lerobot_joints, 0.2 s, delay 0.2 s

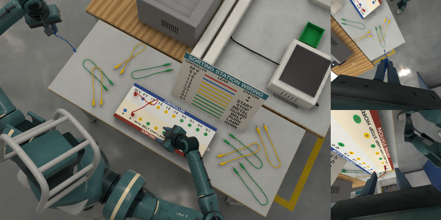R joints 30 72 -46 125 98 -58 -48, 350 -184 185, 6 64 -77, -100 9 0, 50. L joints 139 53 -110 86 112 -110 75, 443 345 509, 8 6 -100, -70 72 -1, 10. Torso joints 476. Base. Camera 111 -325 1511, 25 13 -96, 49 -87 1
{"right_j1.pos": 30.5, "right_j2.pos": 72.2, "right_j3.pos": -45.7, "right_j4.pos": 124.6, "right_j5.pos": 97.8, "right_j6.pos": -57.5, "right_j7.pos": -47.6, "right_grip.pos": 45, "left_j1.pos": 139.2, "left_j2.pos": 53.5, "left_j3.pos": -110.5, "left_j4.pos": 86.3, "left_j5.pos": 111.9, "left_j6.pos": -109.8, "left_j7.pos": 75.1, "left_grip.pos": 9, "t1.pos": 475.8, "forward.pos": 0.0, "left.pos": 0.0, "turn_left.pos": 0.0}

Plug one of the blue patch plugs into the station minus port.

{"right_j1.pos": 30.4, "right_j2.pos": 72.2, "right_j3.pos": -45.7, "right_j4.pos": 124.6, "right_j5.pos": 97.8, "right_j6.pos": -57.5, "right_j7.pos": -47.6, "right_grip.pos": 45, "left_j1.pos": 141.9, "left_j2.pos": 57.0, "left_j3.pos": -106.8, "left_j4.pos": 100.4, "left_j5.pos": 112.0, "left_j6.pos": -108.2, "left_j7.pos": 74.9, "left_grip.pos": 0, "t1.pos": 475.8, "forward.pos": 0.1, "left.pos": 0.1, "turn_left.pos": 0.0}
